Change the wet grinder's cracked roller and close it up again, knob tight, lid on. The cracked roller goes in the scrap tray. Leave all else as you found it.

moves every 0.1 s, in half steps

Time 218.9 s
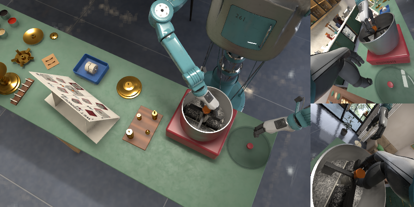C567 R553779360499600499572500430031t515522624i522567625m504568625e500705432 L611771330500600500599500516055t515489624i521418625m504418625e695726371

R500500500500538498500
R500498500500540498500e501468494
R502498500502540500500
R502498500502538500500
R500498502500540500500
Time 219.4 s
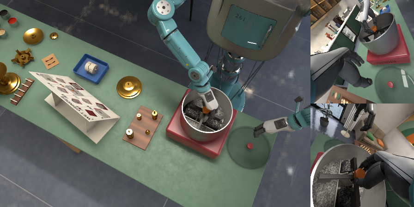C567 R554779360499600500544500410031t515522624i522567625m504569625e500700431 L611771329500600500599500516055t515489624i521418625m504418625e695726371

R500498500500540500500
R500498500500540500500
R500498500500540500500
R500498500500540500500
R502498500500540500500e509514494
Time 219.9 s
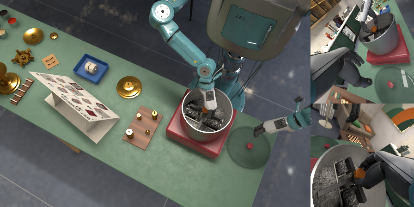C567 R553779359499600500511500401031t515522624i522567625m504569625e501706431 L611771330500600500599500516055t515489624i521418625m504418625e695726371

R502498500500540500500
R502498500500540500500
R502498500500540500500
R500498500500538500500
R500498500500538500500
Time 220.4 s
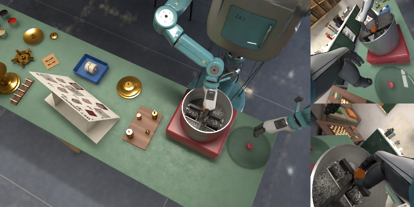C567 R553779359500600500476500403031t515522624i522567625m504569625e504710429 L611771330500600500599500516055t515489624i521418625m504418625e695726370

R502498500500540500500e524506482
R502498500500540500500
R502498500500538500500
R502498500500538500500
R502498500500538500500
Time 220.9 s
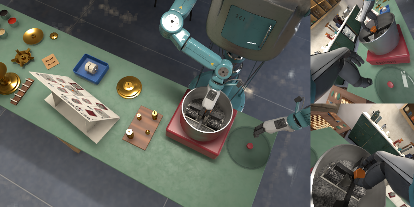C567 R553779359500600500444500417031t515522624i522567625m504569625e511713425 L611771330500600500599500516055t515489624i521418625m504418625e695726370

R502498500502540500500
R502498500502540500500
R500498502500538500500e532504484
R500498502500538500500
R502498500502538500500
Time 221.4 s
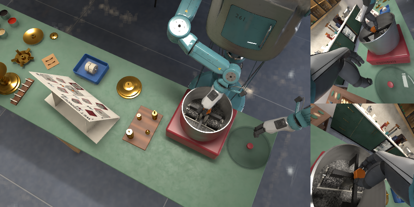C567 R553779359500600500419500441031t515522624i522567625m504569625e518715421 L611771329500600500599500516055t515489624i521418625m504418625e695726371

R502498500502540500500
R502498500500540500500
R502498500500538500500
R502498500500538500500
R502498500500538500500
